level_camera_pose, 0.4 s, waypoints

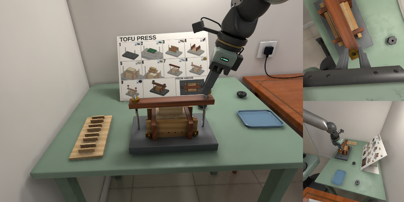R 145 224 445, -30 95 10, 33 1 94, 23. Base. Camera 1156, -3 50 87, 100 6 0
R536556361470595510533501594023 B500500500

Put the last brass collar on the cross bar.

R537556361471595511534500594017
